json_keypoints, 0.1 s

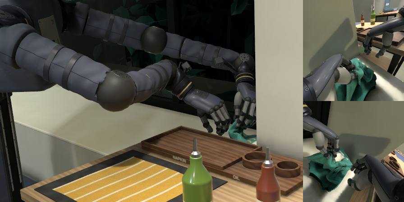R 579 26 162, 18 12 -98, 94 -30 13, 24, tips 15 27 124, 21 67 125, 4 66 125, -13 67 122, -28 69 109. L 641 119 144, -34 -34 -88, -52 84 -12, 0, tips 17 -46 123, 21 -59 127, 4 -54 125, -12 -50 122, -28 -51 110. Base. Camera 646 -1367 652, -17 95 -27, 98 16 -7
{"right": {"points": [558.3, 11.4, 279.7, 558.6, 32.6, 159.5, 600.2, 19.2, 165.4], "thumb": [14.9, 27.2, 124.4], "index": [21.1, 66.6, 125.0], "middle": [4.1, 66.0, 125.4], "ring": [-12.7, 67.0, 121.7], "little": [-27.5, 69.0, 109.0]}, "left": {"points": [681.8, 160.0, 249.4, 635.8, 127.5, 143.0, 646.3, 110.6, 145.4], "thumb": [16.6, -45.9, 122.6], "index": [20.8, -58.8, 126.7], "middle": [4.0, -54.1, 124.8], "ring": [-12.4, -49.6, 121.9], "little": [-27.6, -51.1, 109.6]}, "base": [0.0, 0.0, 0.000]}

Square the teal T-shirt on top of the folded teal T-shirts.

{"right": {"points": [558.1, 9.1, 286.9, 558.7, 29.0, 166.5, 600.6, 16.6, 172.7], "thumb": [14.9, 26.9, 124.2], "index": [21.0, 67.1, 124.9], "middle": [4.0, 65.8, 124.9], "ring": [-12.7, 67.1, 121.6], "little": [-27.4, 68.4, 108.9]}, "left": {"points": [678.7, 159.8, 247.8, 633.2, 127.3, 141.1, 643.8, 110.5, 143.6], "thumb": [17.1, -55.5, 118.8], "index": [20.8, -46.9, 122.2], "middle": [4.4, -50.2, 122.8], "ring": [-12.4, -50.3, 121.8], "little": [-27.5, -51.1, 109.6]}}
